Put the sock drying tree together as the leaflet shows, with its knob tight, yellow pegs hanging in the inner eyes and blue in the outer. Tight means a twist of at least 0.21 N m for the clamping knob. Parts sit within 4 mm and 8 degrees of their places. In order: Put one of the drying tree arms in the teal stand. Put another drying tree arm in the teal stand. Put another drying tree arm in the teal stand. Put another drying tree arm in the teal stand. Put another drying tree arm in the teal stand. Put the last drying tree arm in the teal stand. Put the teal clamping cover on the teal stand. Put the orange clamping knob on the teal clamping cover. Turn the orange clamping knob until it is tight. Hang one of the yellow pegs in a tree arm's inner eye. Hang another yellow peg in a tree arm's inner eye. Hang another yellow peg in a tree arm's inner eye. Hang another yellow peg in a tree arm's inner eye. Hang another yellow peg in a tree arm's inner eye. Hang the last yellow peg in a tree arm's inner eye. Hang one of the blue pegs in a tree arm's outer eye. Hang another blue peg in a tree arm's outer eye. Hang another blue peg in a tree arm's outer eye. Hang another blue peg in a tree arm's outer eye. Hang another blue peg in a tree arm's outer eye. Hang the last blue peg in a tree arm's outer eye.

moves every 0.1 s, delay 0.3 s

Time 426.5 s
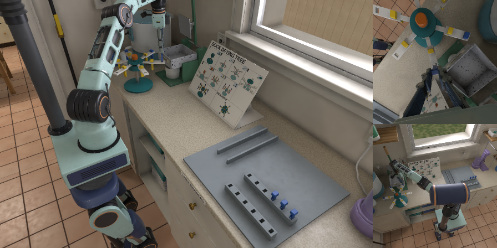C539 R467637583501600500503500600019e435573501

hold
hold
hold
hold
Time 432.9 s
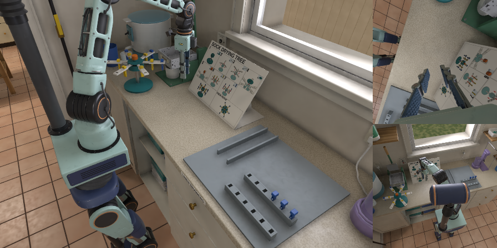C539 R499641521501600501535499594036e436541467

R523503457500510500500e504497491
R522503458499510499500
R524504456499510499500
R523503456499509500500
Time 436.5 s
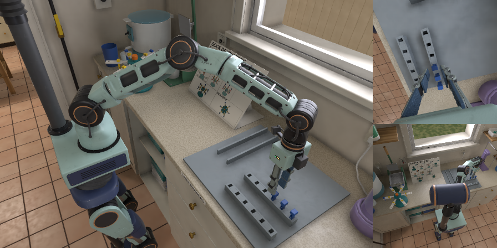C539 R572667381501600499587500549036e498575423

R500504500
R499507500
R499510499
R500510499
R500509499e504506502
R500508500
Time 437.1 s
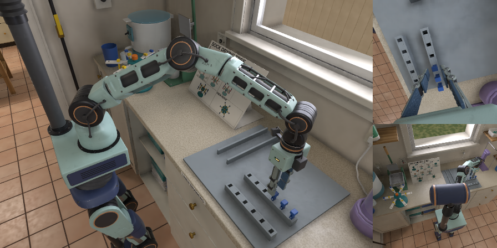C539 R572669381501600499587500549036e498575423

R500507500
R500505500
R500503500
hold
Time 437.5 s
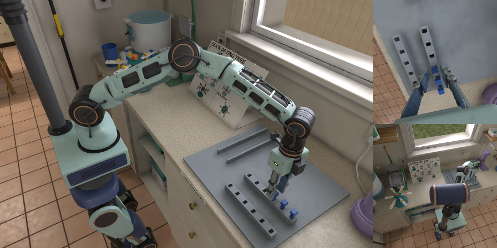C539 R572673381501600499587500549036e499577424

R500501500
hold
hold
hold
R500500500500500500464
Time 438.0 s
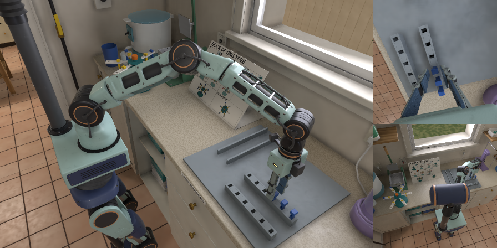C539 R572675380501600499587500549036e500578424

hold
hold
hold
hold
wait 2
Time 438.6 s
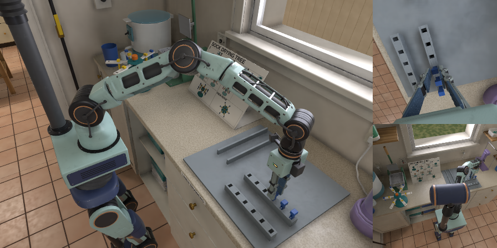C539 R572675380501600499587500549020e500578424

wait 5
R500495500
R500489500
R500484500
R500481500
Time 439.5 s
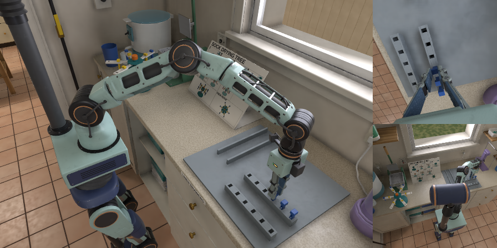C539 R572675380501600499587500549019e500578424

R501476500
R500473500
R500468500
R499465501
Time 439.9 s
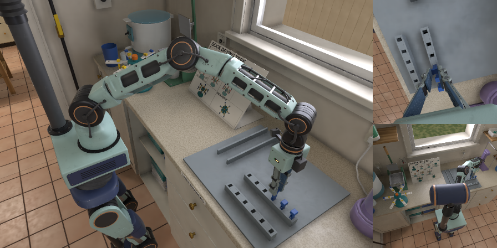C539 R572670380501600499587499549019e498575424

R495461505
R490460511
R482467521
R474476529500499501500
